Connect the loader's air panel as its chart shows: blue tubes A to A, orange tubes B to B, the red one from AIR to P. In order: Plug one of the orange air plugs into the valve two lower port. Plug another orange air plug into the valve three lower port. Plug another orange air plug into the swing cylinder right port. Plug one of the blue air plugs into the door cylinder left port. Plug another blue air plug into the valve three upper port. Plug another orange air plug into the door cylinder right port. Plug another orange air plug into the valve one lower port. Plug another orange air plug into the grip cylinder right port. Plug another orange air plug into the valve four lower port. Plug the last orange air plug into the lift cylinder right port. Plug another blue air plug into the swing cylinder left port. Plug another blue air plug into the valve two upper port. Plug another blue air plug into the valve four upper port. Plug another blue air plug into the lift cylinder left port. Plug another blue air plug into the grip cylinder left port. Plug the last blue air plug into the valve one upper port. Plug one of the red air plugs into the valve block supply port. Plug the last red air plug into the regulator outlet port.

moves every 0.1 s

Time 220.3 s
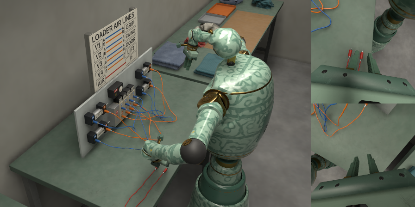C536 R550767714481598494469500595026e629732731 L514805546530582549585500447026e535719473

L501520500
L501525499
L501524499
L500519499
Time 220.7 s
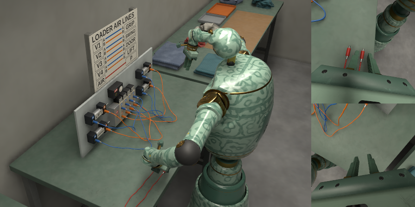C536 R550767714481598494469500595026e629732731 L514815546530582549585500447026e530723475

L500513500
L500508500
L500504500
hold
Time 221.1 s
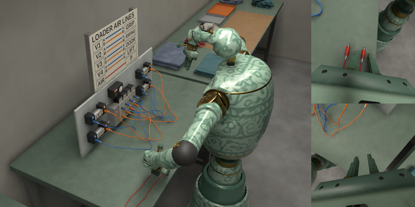C536 R550767714480598494469500595026e629732731 L514819546530582549585500447026e528724476

hold
L500502500500500500492
hold
L501502500500500500492
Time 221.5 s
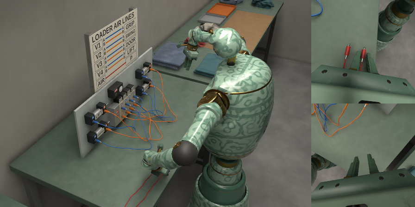C536 R550767714481598494469500595026e629732731 L514819546530582549585500447012e528724476

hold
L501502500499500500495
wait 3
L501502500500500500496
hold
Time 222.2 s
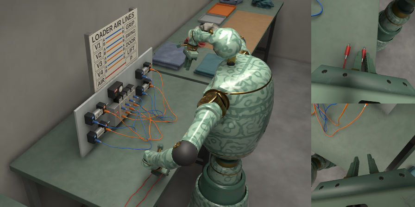C536 R550767714481598494469500595026e629732731 L514819546530582549585500447010e528724476

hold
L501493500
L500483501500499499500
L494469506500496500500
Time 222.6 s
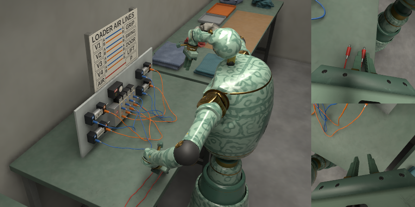C536 R550767714481598494469500595026e629732731 L514814546530582549586500448011e530723475

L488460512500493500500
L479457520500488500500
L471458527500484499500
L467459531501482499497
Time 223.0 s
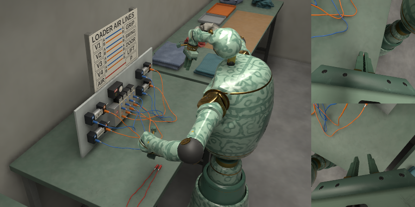C536 R550767714481598494469500595026e629732731 L504796555520582553594500466002e533719474

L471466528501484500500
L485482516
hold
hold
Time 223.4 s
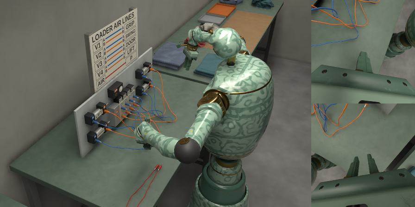C536 R550767714481598494469500595026e629732731 L498789561514582555597500476000e530720475

L501500499500500500526
L503504497500502500500
L507510494500504500500
L511518489500507500500
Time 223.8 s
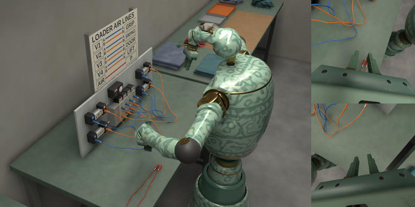C536 R550767714481598494469500595026e629732731 L500792559516582555596500472026e530720475

L515523485500509500500
L516524484500509500500
L515523485500509500500
L511518489500507500500
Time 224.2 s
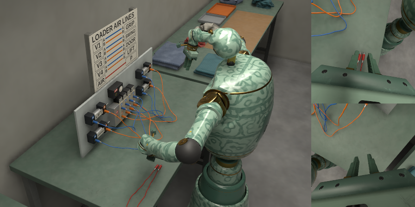C536 R550767714481598494469500595026e629732731 L506803553524582552591500459026e531720475

L507511493500504500500
L504505496500502500500
hold
hold
hold
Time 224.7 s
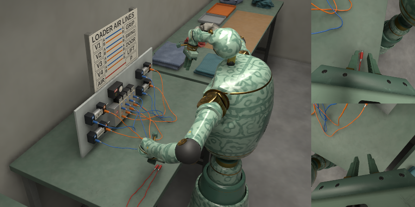C536 R550767714481598494469500595026e629732731 L507805551525582552590500457026e531720475

L499503497500500500492
L498507492
L497512486500499500500
L497516482
